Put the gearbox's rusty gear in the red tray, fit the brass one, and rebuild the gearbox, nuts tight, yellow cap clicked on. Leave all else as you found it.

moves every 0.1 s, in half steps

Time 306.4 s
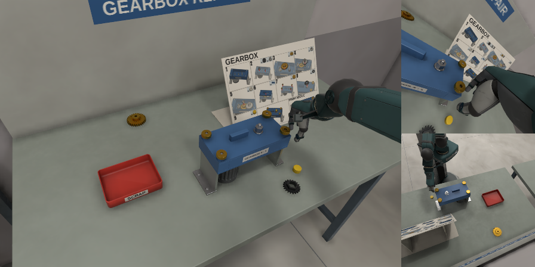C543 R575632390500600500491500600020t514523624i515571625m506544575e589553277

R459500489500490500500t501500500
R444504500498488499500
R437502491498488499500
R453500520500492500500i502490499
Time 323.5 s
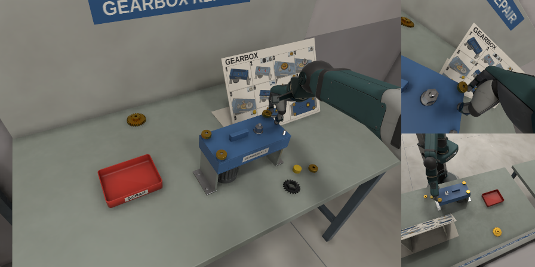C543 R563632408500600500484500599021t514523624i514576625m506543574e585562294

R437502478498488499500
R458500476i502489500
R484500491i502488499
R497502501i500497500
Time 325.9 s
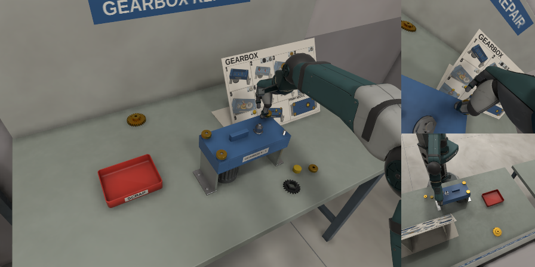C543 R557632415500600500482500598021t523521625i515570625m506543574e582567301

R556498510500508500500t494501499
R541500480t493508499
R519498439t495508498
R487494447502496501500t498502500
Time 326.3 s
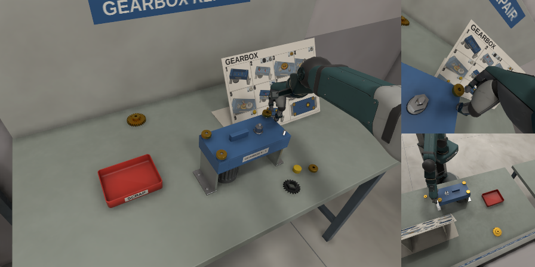C543 R565631410500600500486500599020t515523624i516571625m506543574e585563296

R460500486500492500500
R443506496498490499500t501499500
R436504487498490499500i502495500
R451500519t501500500i502489500
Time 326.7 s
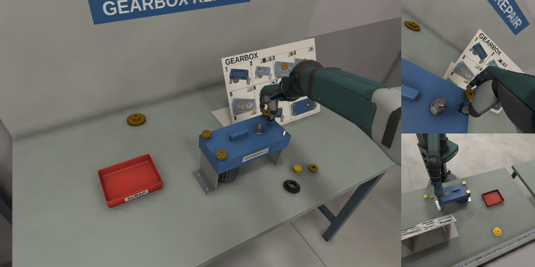C543 R556631407500600500480500598022t514523624i515577626m506543574e583562294

R475500561i501492499
R511504552500504500500i500498500
R540500512502508501500i499501500
R555494503502510501500
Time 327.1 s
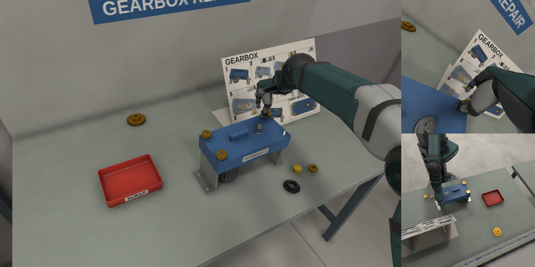C543 R556632415500600500482500598021t522521624i515570625m506543574e582567301

R556498512500508500500t494501500i500501500
R543502481t493507499
R520500437t494510499
R488494445502496501500t498503500
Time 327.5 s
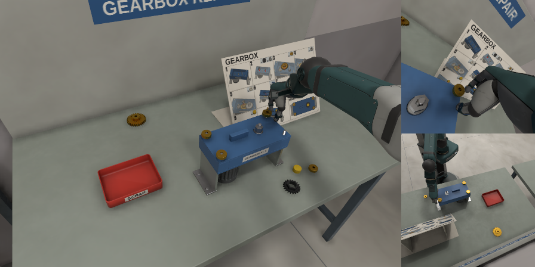C543 R565632410500600500486500599020t515522624i516571625m506543574e585562296

R461498484500492500500
R443504496498490499500t501499500
R434502486498490499500t501499500i502494500
R452500517500492500500i503488499
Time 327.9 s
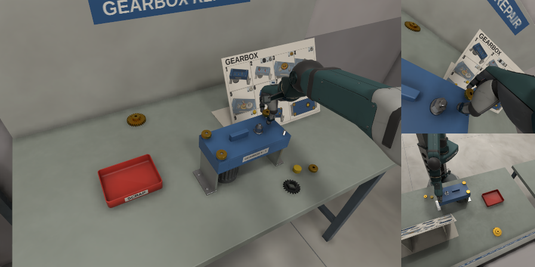C543 R556631407500600500480500598022t515523624i515577626m506543574e583562294

R477500562500498500500
R513504553500504500500i500499500
R541500515500508500500
R557494504502510501500
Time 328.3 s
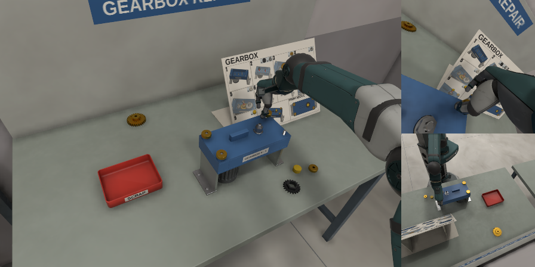C543 R557631415500600500482500598021t522521625i516571626m506543574e582567301

R557500513500508500500t494502500
R543502481500506500500t493508499
R519502439t496507499
R487494447503496499500t499502500
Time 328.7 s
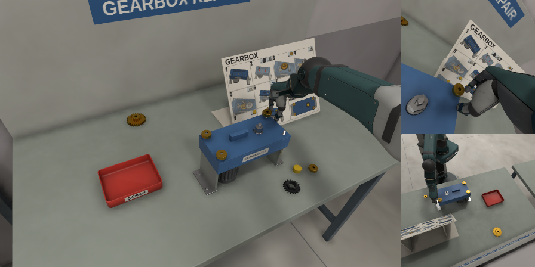C543 R565631410500600500486500599019t514523624i516571626m506543574e585562296

R459498485500492500500t501500500
R445504497498490499500
R441502486498490499500t501499500
R456500517498492499500i501490499
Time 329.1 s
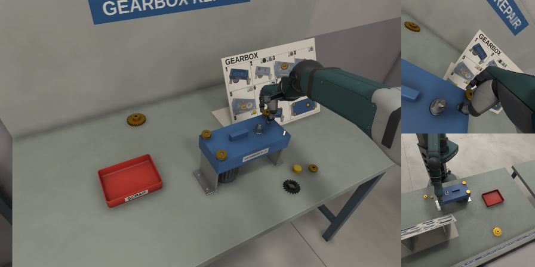C543 R556631407500600500480500598022t515523624i515575626m506543574e583562294

R478502563500498500500i500493499
R511506552500504500500i500499500
R540500512500508500500
R555496503502510501500
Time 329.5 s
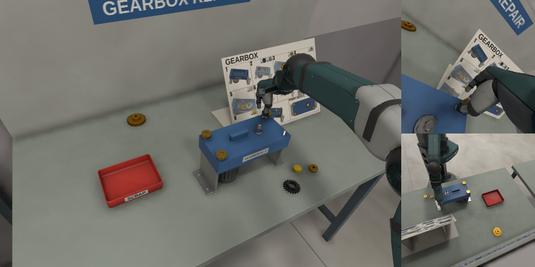C543 R557631415500600499482501598023t520519625i516571626m506543574e582567301

R554500516502508501500t494504499
R530502500500504500500t496508499
R505498472t498503499i499504500
R483496469500496500500t500498500
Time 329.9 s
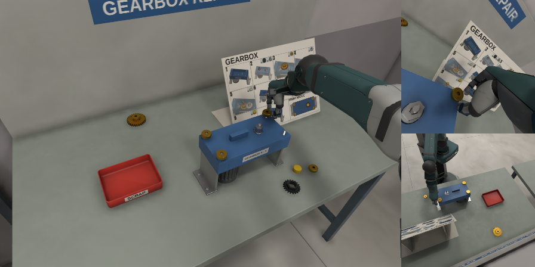C543 R564631414500600500486500599020t514522624i515572626m506543574e585565299

R470498483500494500500t501497500
R476500496
R490498498500498500500
hold
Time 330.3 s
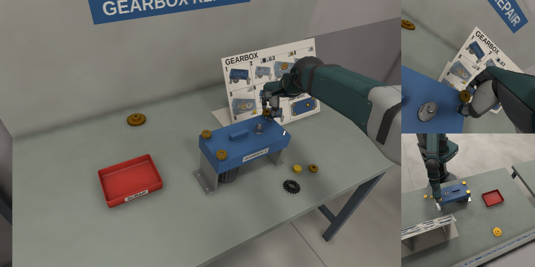C543 R559631411500600500483500598024t515520624i515575626m506543574e583564298

Rt500505500i500494500
hold
Rt500505500i500493500
Rt500504500i500493499
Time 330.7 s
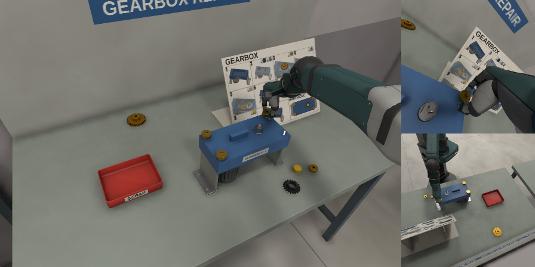C543 R559631411500600500482500598018t515524624i515570626m506543574e583564298

Rt500504500i500493499
Rt500504500i500499499
Rt501502499i501496499
Rt501505498i502491498m500500497
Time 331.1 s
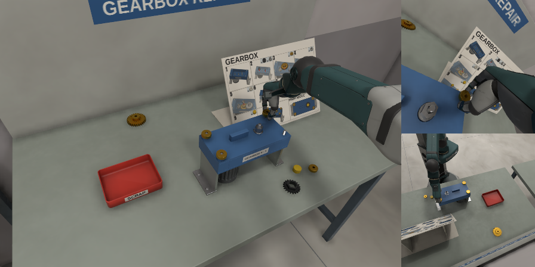C543 R559631411500600500482500598014t515526624i515568625m506543574e583564298

Rt500506498i501490498
Rm500500497
Rm500500497
Rt501506499m500500497
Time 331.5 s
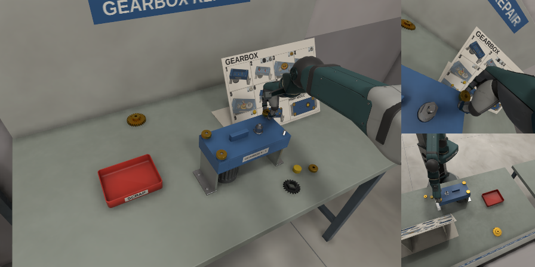C543 R559631412500600500483500598014t515527624i515567625m506543570e583564298

Rm500500497
hold
R501496498m500500497
R501494498
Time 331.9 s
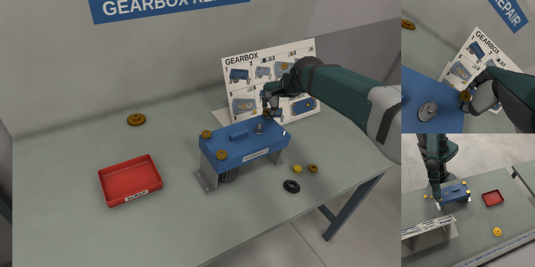C543 R559631412500600500483500598013t515527624i515567625m506543567e583564298

R501492498t500506499m500500497
R500492500
R500482500
R505472498m500501499
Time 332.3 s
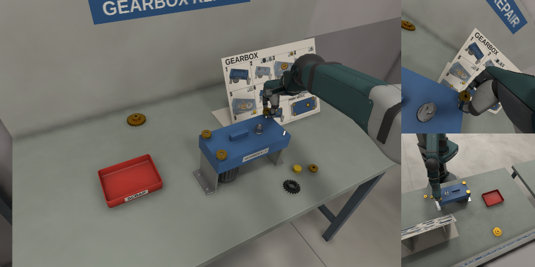C543 R559629412500600500483500598014t515526624i515567625m506543564e583564297

R524480488500504500500
R547498480500508500500
R572518473500512500500
R588534469500516500500
